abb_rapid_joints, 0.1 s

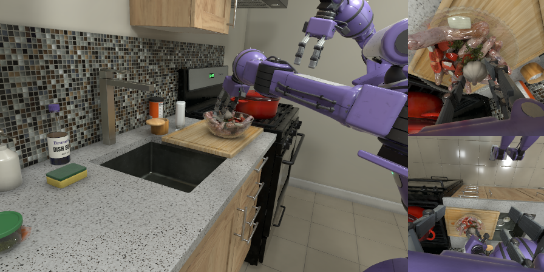R joints 91 118 -13 119 -50 114 -124, 347 -329 1275, 14 -3 -99, 17 99 0, 128. L joints 131 1 -74 37 82 -72 31, 674 -356 1048, 36 -25 -90, 58 82 0, 52. Torso joints 406. Camera 260 780 1313, 39 -86 -31, -90 -43 6
T_ROB_R: MoveAbsJ [90.8,118.1,-12.5,118.6,-49.7,114.4,-123.9], vmax, fine, tool0;
T_ROB_R: g_MoveTo 127.9;
T_ROB_L: MoveAbsJ [131.2,0.9,-73.8,36.9,81.8,-71.6,30.8], vmax, fine, tool0;
T_ROB_L: g_MoveTo 52.4;
Set_torso [405.5];

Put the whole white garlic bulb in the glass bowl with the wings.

T_ROB_L: MoveAbsJ [131.2,0.7,-73.8,36.7,81.8,-71.6,30.7], vmax, fine, tool0;
T_ROB_L: g_MoveTo 43.0;
